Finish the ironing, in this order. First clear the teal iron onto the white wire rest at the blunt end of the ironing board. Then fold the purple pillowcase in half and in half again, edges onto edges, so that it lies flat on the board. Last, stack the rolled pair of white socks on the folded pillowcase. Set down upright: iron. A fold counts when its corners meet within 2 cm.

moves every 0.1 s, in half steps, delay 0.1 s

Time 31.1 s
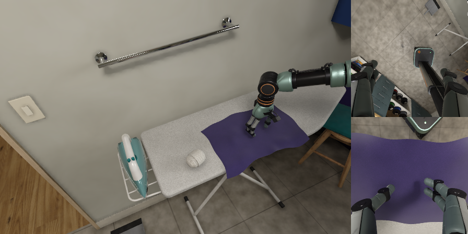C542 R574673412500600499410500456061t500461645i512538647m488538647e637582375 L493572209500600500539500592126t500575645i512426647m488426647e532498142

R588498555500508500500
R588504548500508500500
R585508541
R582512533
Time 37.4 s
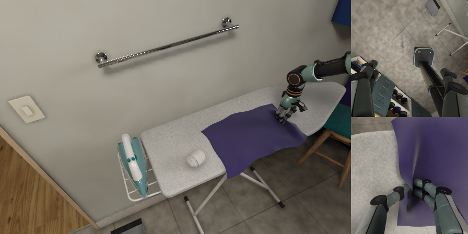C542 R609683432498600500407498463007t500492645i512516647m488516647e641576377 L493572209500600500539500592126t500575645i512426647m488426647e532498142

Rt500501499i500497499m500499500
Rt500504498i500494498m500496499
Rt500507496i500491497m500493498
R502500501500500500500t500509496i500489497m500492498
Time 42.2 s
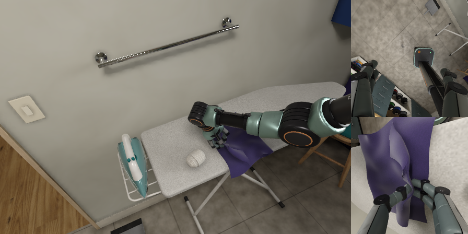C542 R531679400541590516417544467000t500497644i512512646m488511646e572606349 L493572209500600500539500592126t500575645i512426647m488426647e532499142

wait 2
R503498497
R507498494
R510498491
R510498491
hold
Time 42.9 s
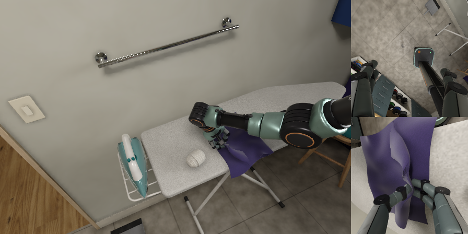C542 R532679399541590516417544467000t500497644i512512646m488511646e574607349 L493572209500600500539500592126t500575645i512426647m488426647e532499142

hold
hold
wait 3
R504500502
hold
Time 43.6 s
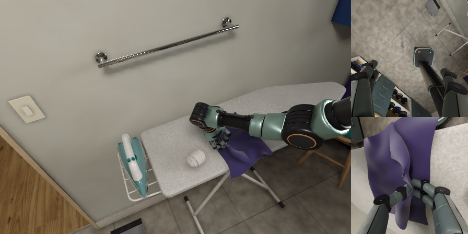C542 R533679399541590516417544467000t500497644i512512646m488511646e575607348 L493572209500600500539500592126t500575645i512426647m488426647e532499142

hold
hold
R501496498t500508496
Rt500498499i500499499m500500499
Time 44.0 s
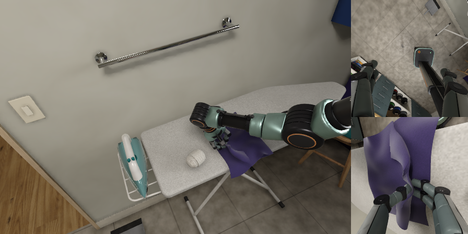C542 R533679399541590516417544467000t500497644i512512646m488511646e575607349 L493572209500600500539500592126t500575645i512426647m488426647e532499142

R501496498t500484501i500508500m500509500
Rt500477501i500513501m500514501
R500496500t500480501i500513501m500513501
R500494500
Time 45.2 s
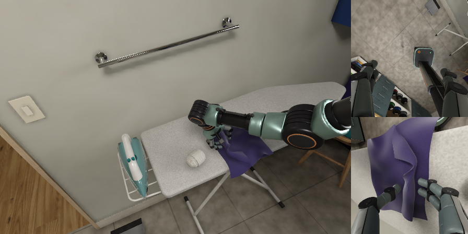C542 R531675399541590516417544467035t500473645i512526647m488525647e575607348 L493572209500600500539500592126t500575645i512426647m488426647e532499142

R497460497
R501454498
R502456501
R504464502
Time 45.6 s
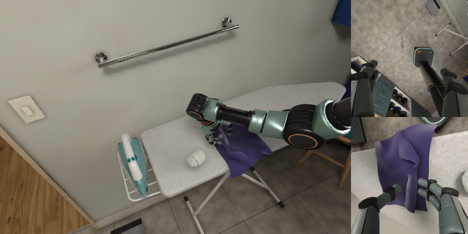C542 R531667398541590516416544467035t500473645i512526647m488525647e576608349 L493572209500600500539500592126t500575645i512426647m488426647e532499142

R504480500
hold
R503498499
hold
R502498501500498500500t500496500i500504500m500505500
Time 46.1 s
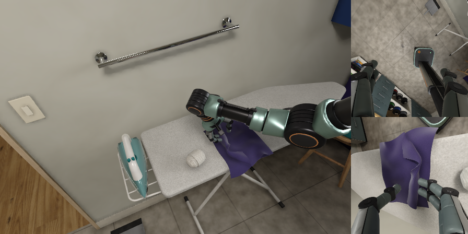C542 R531664398541590516417544467035t500473645i512526647m488525647e576608349 L493572209500600500539500592126t500575645i512426647m488426647e532499142

R506498502497492501500t500487500i500513500m500513500
R510500502495486502500t500480500i500520500m500520500
R514502504494478504500t500475500i500525500m500525500
R516502504492474503500t500475500i500527500m500527500
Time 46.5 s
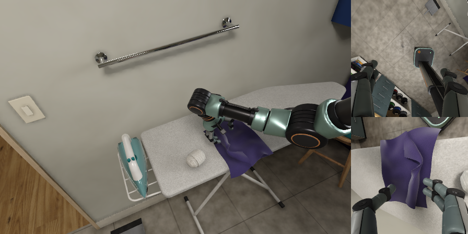C542 R532664399539591517419542460065t500458646i512540647m488540647e578608350 L493572209500600500539500592126t500575645i512426647m488426647e532499142

R517502505491470505500t500476500i500522500m500526500
R517502505491470505500t500485500i500518499m500518499
R519504506490468502500t500490500
R517502507490470502500t500494499
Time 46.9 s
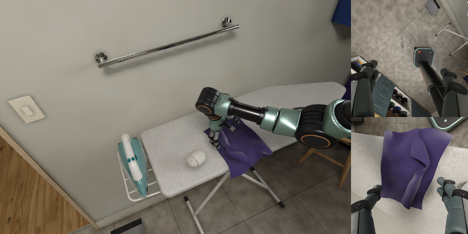C542 R535665400532593519428537441119t500432646i512567647m488569647e585610350 L493572209500600500539500592126t500575645i512426647m488426647e532499142

R517502507491470505500
R517502507491470505500t500499500
R517504505491470505500
R517502505490468504500
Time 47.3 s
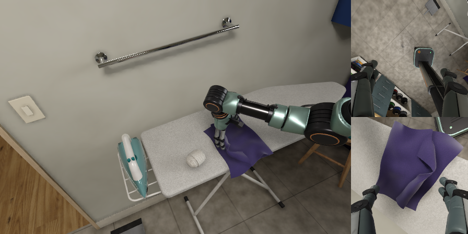C542 R538666401526595519442531424126t500428645i512570647m488570646e592611352 L493572209500600500539500592126t500575645i512426647m488426647e532499142

R517502505490470504500
R517502507491470505500
R518504508491470505500
R517502507490468504500
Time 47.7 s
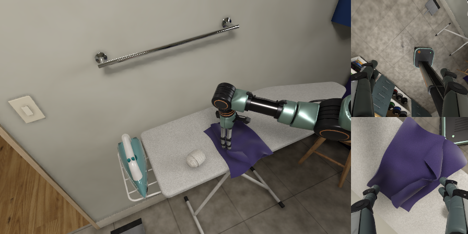C542 R540666403519597518460524412125t500428646i512570647m488570646e599610355 L493572209500600500539500592126t500575645i512426647m488426647e532499142

R517502505490470504500
R517502505491470505500
R517504505491470505500
R517502507491468505500
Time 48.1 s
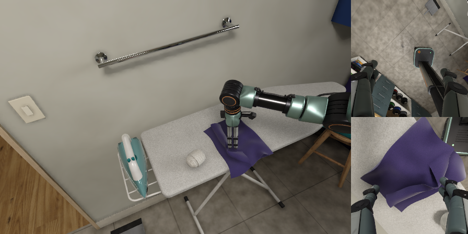C542 R543667404512598515480517403125t500428646i512570647m488570646e607608359 L493572209500600500539500592126t500575645i512426647m488426647e532499142

R517502507490470502500
R517502507490470502500
R517504507490470504500
R517502507491470505500
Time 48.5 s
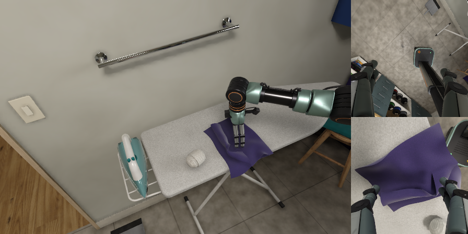C542 R546668405507599510502510400125t500428646i512570647m488570646e612605362 L493572209500600500539500592126t500575645i512426647m488426647e532499142

R517502505491470505500
R517502505491468505500
R517504507491470505500
R517508507491472505500
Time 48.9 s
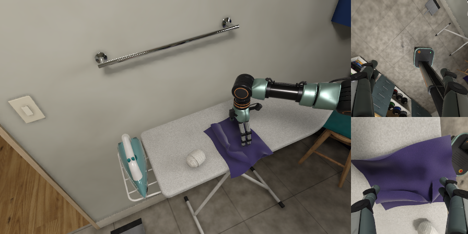C542 R549669407502600505524504403125t500428646i512570647m488570646e617601366 L493572209500600500539500592126t500575645i512426647m488426647e532498142

R517522507492478503500
R516536504495486502500
R510538502
R508534501500498500500
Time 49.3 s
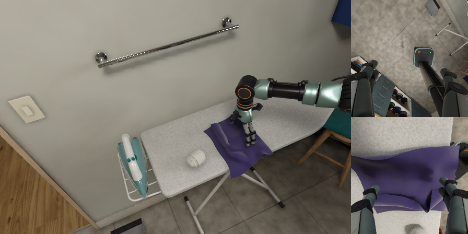C542 R552675408500600500537500407125t500428646i512570647m488570646e619600367 L493572209500600500539500592126t500575645i512426647m488426647e532498142

R506530501
R503528499
R493520495
R482508490
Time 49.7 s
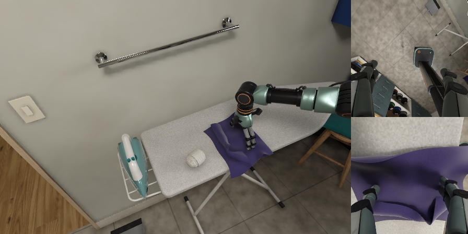C542 R553681408500600500537500407125t500428646i512570647m488570646e616603365 L493572209500600500539500592126t500575645i512426647m488426647e532498142

R476502490
R474498489
R477498488
R475498487
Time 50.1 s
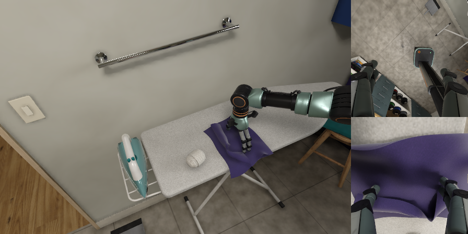C542 R548682406500600500537500407125t500428646i512570647m488570646e612605362 L493572209500600500539500592126t500575645i512426647m488426647e532498142

R476498490
R476498490
R476498490
R475498487
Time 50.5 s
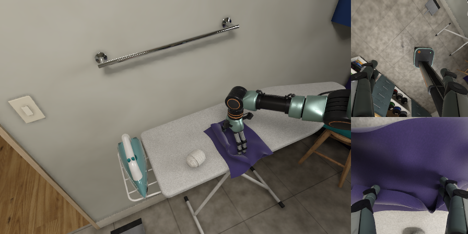C542 R542682404500600500537500407125t500428646i512570647m488570646e607607360 L493572209500600500539500592126t500575645i512426647m488426647e532498142

R474498489
R476498490
R477498488
R479498489
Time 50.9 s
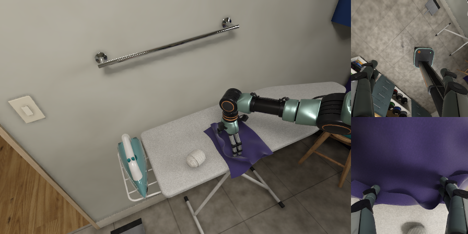C542 R537682402500600500537500407125t500428646i512570647m488570646e602608358 L493572209500600500539500592126t500575645i512426647m488426647e532498142

R488500493
R496498498
hold
hold
hold
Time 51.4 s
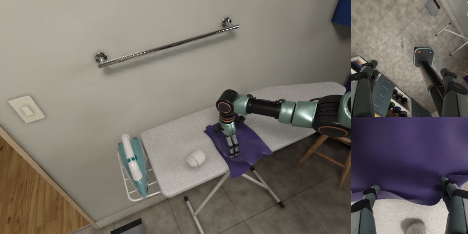C542 R534682401500600500537500407125t500428646i512570647m488570646e599609357 L493572209500600500539500592126t500575645i512426647m488426647e532499142

R498498490
R493498482
R489498476
R487498475
R489498476
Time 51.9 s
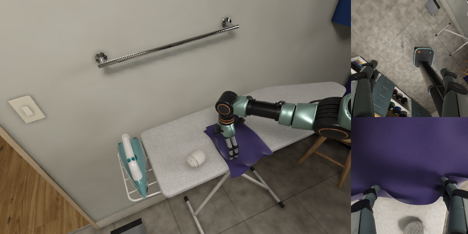C542 R533682398500600500537500407125t500428646i512570647m488570646e599610356 L493572209500600500539500592126t500575645i512426647m488426647e532499142

R491500476
R495498487
hold
R503498499
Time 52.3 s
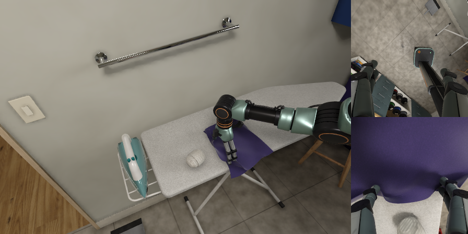C542 R531682394500600500537500407125t500428646i512570647m488570646e598611353 L493572209500600500539500592126t500575645i512426647m488426647e532498142

hold
hold
R500486500
R500474500
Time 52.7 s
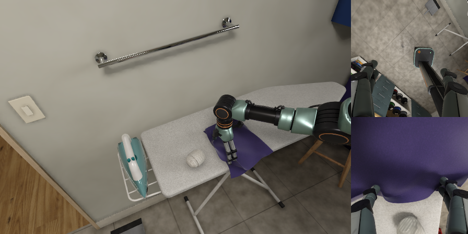C542 R531682394500600500537500407125t500428646i512570647m488570646e598611353 L493572209500600500539500592126t500575645i512426647m488426647e532499142

R500468500
R506466502
R515462511
R527462518
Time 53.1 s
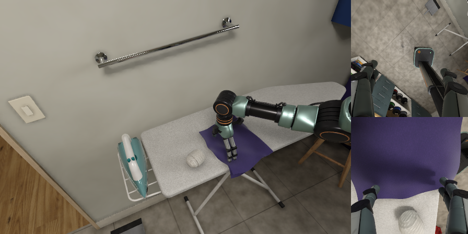C542 R531676394500600500537500407125t500428646i512570647m488570646e600610354 L493572209500600500539500592126t500575645i512426647m488426647e532499142

R535462526
R536464528
R533470525
R526476520
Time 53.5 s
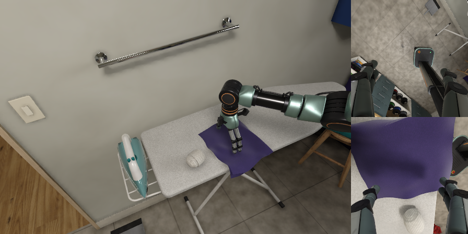C542 R536669398500600500537500407125t500428646i512570647m488570646e606607360 L493572209500600500539500592126t500575645i512426647m488426647e532499142

R513488510
hold
R501498498
hold
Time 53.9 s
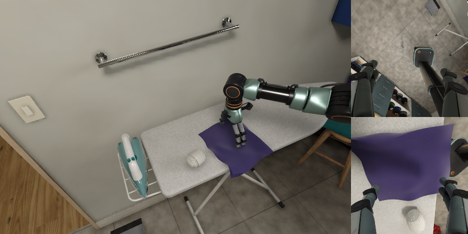C542 R540666401500600500537500407125t500428646i512570647m488570646e610604364 L493572209500600500539500592126t500575645i512426647m488426647e532498142

R502500501
R502516510
R500532520
R499546528
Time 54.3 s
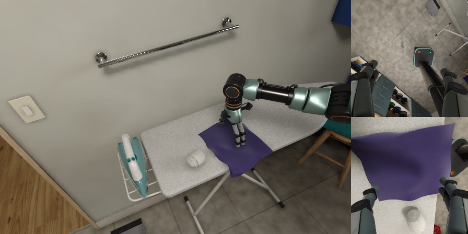C542 R540666402500600500537500407125t500428646i512570647m488570646e609604364 L493572209500600500539500592126t500575645i512426647m488426647e532498142

R497550532
R498548525
R500540515
R502530505
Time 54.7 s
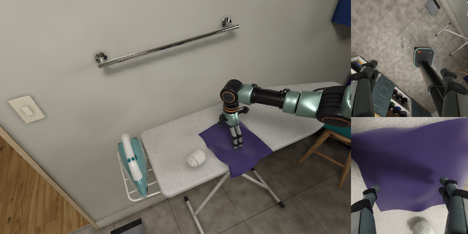C542 R539677408500600499537499407125t500428646i512570647m488570646e603605363 L493572209500600500539500592126t500575645i512426647m488426647e532498142

R504522502500500500500
R503510503
R505502504500504500500
R506498507
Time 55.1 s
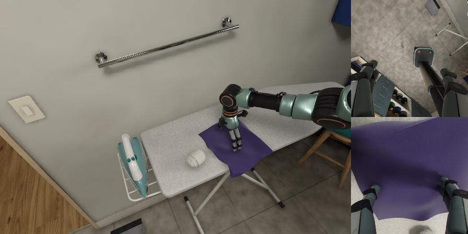C542 R539683409500600499537499407125t500428646i512570647m488570646e600606362 L493572209500600500539500592126t500575645i512426647m488426647e532499142

R508498508500506500500
R506498507
R506498507500506500500
R506498507
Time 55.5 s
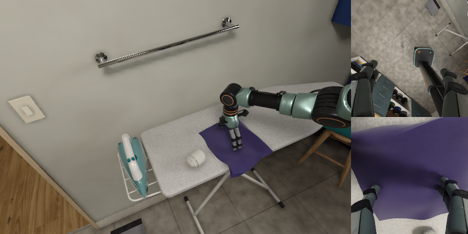C542 R540683410500600499534499406125t500428646i512570647m488570646e600605363 L493572209500600500539500592126t500575645i512426647m488426647e532499142

R507498505500504500500
Rt500501499
R504500502
hold
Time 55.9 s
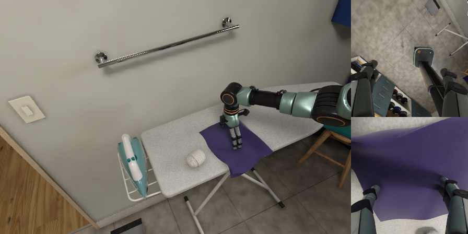C542 R541682412500600499531499405125t500428646i512570647m488570646e600605363 L493572209500600500539500592126t500575645i512426647m488426647e532498142

Rt500499500
R501498498
R503498499502502501500
R504498502502504501500
R507498505500506500500
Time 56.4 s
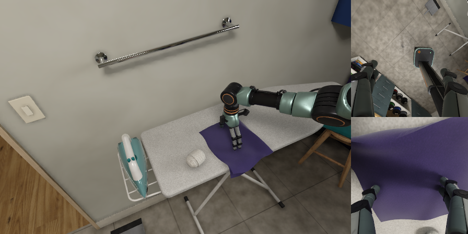C542 R541683412500600500531500405125t500428645i512570647m488570646e600605363 L493572209500600500539500592126t500575645i512426647m488426647e532499142

R506498507
R506498507500504500500
R507498505502506501500
R505498504
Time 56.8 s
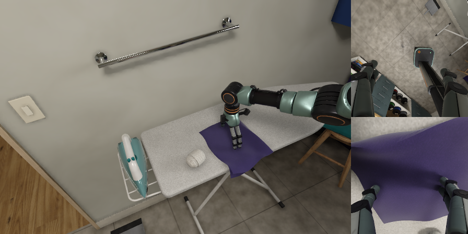C542 R541683413500600500528500404125t500428645i512570647m488570646e601604364 L493572209500600500539500592126t500575645i512426647m488426647e532499142

hold
R503498499
R503498499
hold
R502498501497500501500
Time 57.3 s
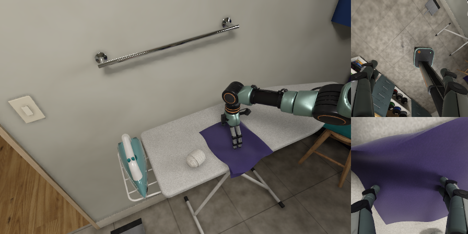C542 R542683414500600500526500403125t500428645i512570647m488570646e601604364 L493572209500600500539500592126t500575645i512426647m488426647e532499142

R503500499
R502502501498500499500
R504502502500502500500
R505502504500504500500
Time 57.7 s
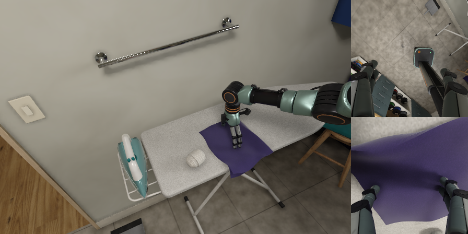C542 R542683414500600499526499403125t500428645i512570647m488570646e601604364 L493572209500600500539500592126t500575645i512426647m488426647e532499142

R508502506498504499500
R508500506498504499500t500500501
R508500506498504499500
R507502503500504500500
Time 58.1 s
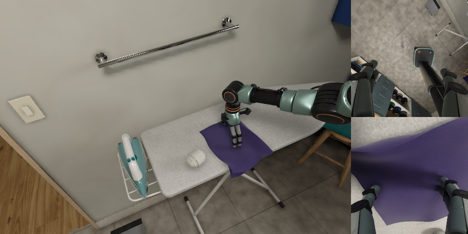C542 R542683415500600499524499403125t500428645i512570647m488570646e601604365 L493572209500600500539500592126t500575645i512426647m488426647e532498142

hold
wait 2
Rt500500499
hold
R506502501
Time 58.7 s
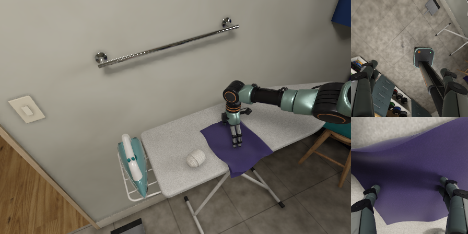C542 R543683415499600500522500403125t500429646i512570647m488570646e601604365 L493572209500600500539500592126t500575645i512426647m488426647e532498142

R508502501498504499500
R511500500
R510500498498506499500
R508502497
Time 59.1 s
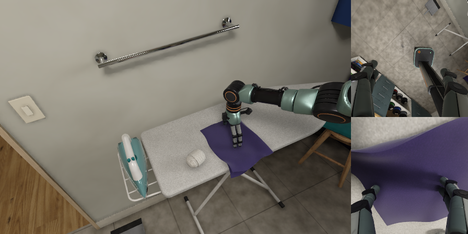C542 R543683416500600500521500402125t500428645i512570647m488570646e602603365 L493572209500600500539500592126t500575645i512426647m488426647e532498142

hold
R504500500t500501501
hold
Rt500502501
hold
R502490501t500510500i500491500m500491500
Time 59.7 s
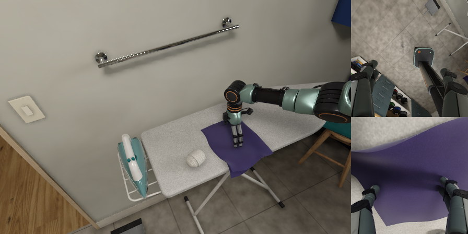C542 R544683415500600500519500402126t500428645i512570647m488570646e602603365 L493572209500600500539500592126t500575645i512426647m488426647e532499142

R503472499t500513500i500488500m500488500
R503456493502500501500t500511500i500488500m500488500
R506448481508498501500t500507500i500489500m500488500
R508452462517494505500t500505500i500488500m500488500
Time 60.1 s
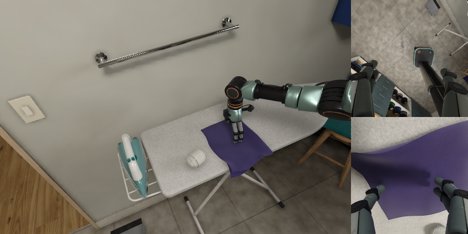C542 R545677415500600501519501402101t500440646i512558647m488558647e605603366 L493572210500600500539500592126t500575645i512426647m488426647e532499142

R511468444527492507500t500505500i500488500m500488500
R513480429533490510500t500506500i500489500m500488500
R511484424535488510500t500508500i500488500m500488500
R511486424535488510500t500509500i500490500m500495500
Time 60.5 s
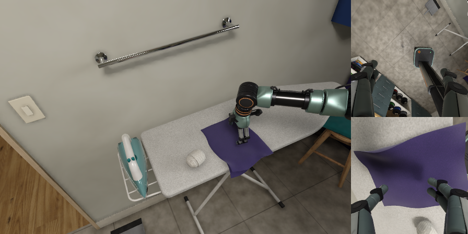C542 R547671403494598521525522406080t500447646i512544647m488543647e621604362 L493572209500600500539500592126t500575645i512426647m488426647e532499142

R511486424535488510500t500509500i500495500m500495500
R513488423535488510500t500509500i500497500m500496500
R515492419535490510500t500509500
R521502420527492507500t500500499i500497500m500497500
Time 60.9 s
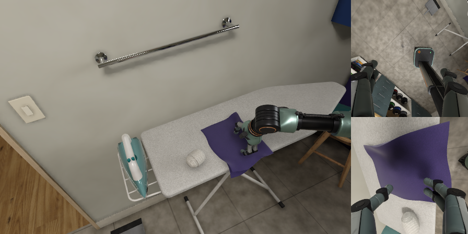C542 R549668388484589543530546416062t500458646i512537647m488537647e634609346 L493572209500600500539500592126t500575645i512426647m488426647e532498142

R527518422516496504500t500503499i500494499m500495499
R523526436507498503500t500501500i500499500m500499500
R519526451t500507500i500497500m500497500
R512518472t500503500i500503500m500502500
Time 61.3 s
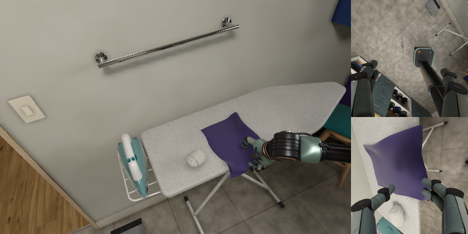C542 R553671375480583551530555422056t500461645i512533646m488533646e640612321 L493572209500600500539500592126t500575645i512426647m488426647e532498142

R507510488i500502500m500502500
hold
hold
hold
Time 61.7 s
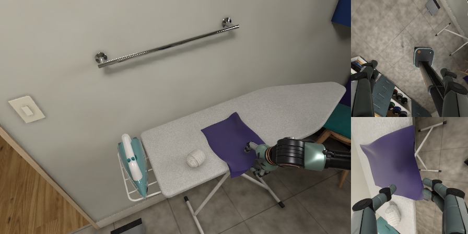C542 R554673371479583552530556423054t500464645i512535646m488535646e640612315 L493572209500600500539500592126t500575645i512426647m488426647e532498142

R495498511493500497500t500491500i500509500m500509500
R487498525485500494500t500483500i500517500m500517500
R479498539478500491500t500484500i500516500m500516500
R477500544472500488500t500490500
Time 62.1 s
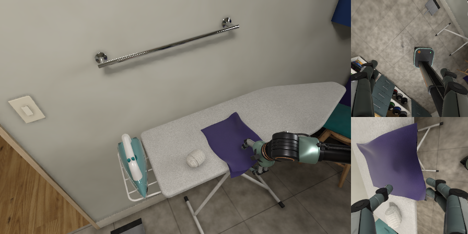C542 R552673374482587546532550419076t500452645i512546647m488546647e639613321 L493572209500600500539500592126t500575645i512426647m488426647e532498142

R473498549470500489500
R473498549470500489500i500502500
R473498549471500487500
R473496549471498487500
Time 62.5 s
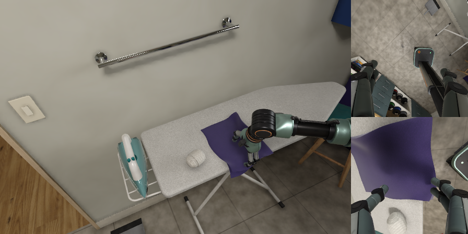C542 R546674383490596527535529411089t500446645i512552647m488552647e630612341 L493572209500600500539500592126t500575645i512426647m488426647e532498142

R473496547470500489500
R473498549470500489500
R475508548473500491500
R475518548481500494500
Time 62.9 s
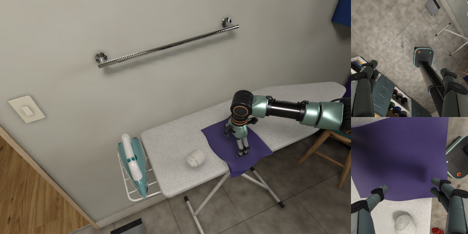C542 R540674393498600506537506407089t500446645i512553647m488552646e616609355 L493572209500600500539500592126t500575645i512426647m488426647e532499142

R484530539489500495500
R489534526
R497530512
R501522503
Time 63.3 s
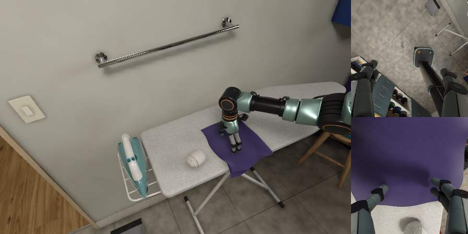C542 R537680400501600498537498407089t500446645i512553647m488552646e603608358 L493572210500600500539500592126t500575645i512426647m488426647e532499142

R503512499
hold
hold
hold
R503500499
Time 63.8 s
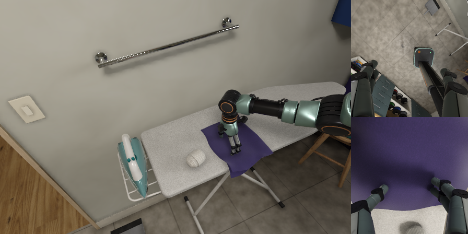C542 R537683400501600499537499407089t500446645i512553647m488552646e601609358 L493572209500600500539500592126t500575645i512426647m488426647e532499142

R503502499
R503504497
R505504493
R507502488
